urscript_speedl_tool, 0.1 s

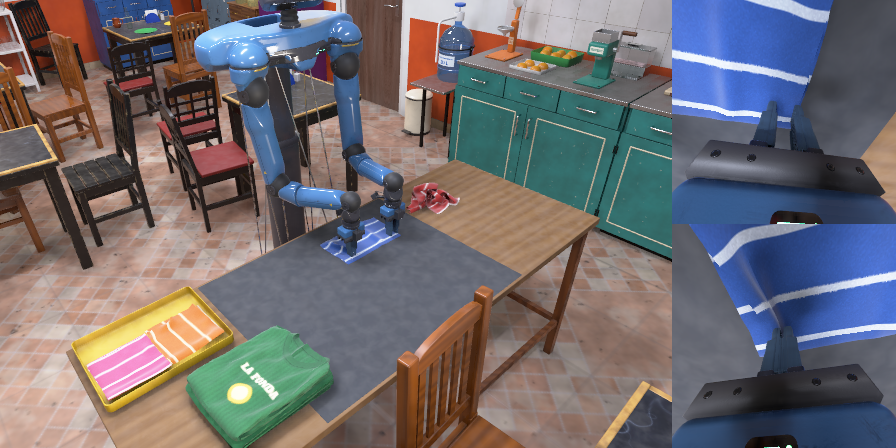R 20 1163 1536, 0 100 0, 78 0 63, 3. L 185 1164 1671, 1 100 0, 78 0 62, 22. Base. Camera 1981, -2 56 83, 100 3 0

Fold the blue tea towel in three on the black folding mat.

speedl(in_tool([0.001, 0.011, 0.001, 0.00, 0.00, 0.00]), a=5) # right
rq_move(254) # right
speedl(in_tool([0.000, 0.000, 0.000, 0.00, 0.00, 0.00]), a=5) # left
rq_move(195) # left
set_base([0.000, 0.000, 0.00])
